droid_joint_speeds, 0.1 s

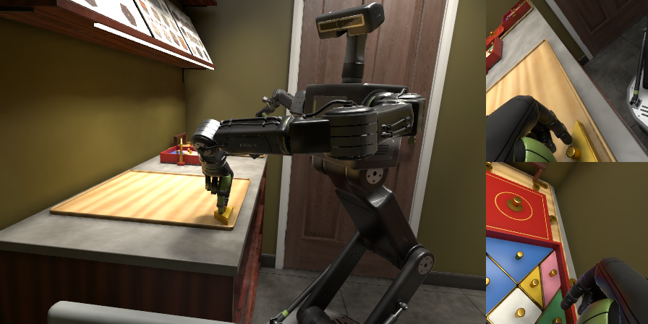R joints 107 131 -69 55 72 -74 -18, -80 -840 1002, 0 0 -100, 42 -91 0, 7, tips 15 31 124, 15 63 126, 6 43 74, -10 41 66, -21 39 60. L joints 85 30 -94 82 123 -71 -77, 450 54 904, 0 -1 -100, 51 86 -1, 19, tips 15 -22 124, 15 -68 126, 6 -44 74, -10 -40 66, -21 -39 60. Torso joints 404. Base. Camera 705 789 1196, -38 -90 -22, -93 38 4

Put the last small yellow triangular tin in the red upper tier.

[0.00, 0.00, 0.00, 0.00, 0.00, 0.00, 0.00, 0.93, 0.000, 0.000, 0.000, 0.000, 0.000, 0.000, 0.000, 0.000, 0.000, 0.000, 0.000, 0.000, 0.000, 0.000, 0.000, 0.00, 0.00, 0.00, 0.00, 0.00, 0.00, 0.00, 0.90, 0.001, -0.028, 0.000, 0.000, 0.000, 0.000, 0.000, 0.000, 0.000, 0.000, -0.010, -0.007, -0.004, -0.005, -0.011, 0.000, 0.000, 0.000, 0.00]
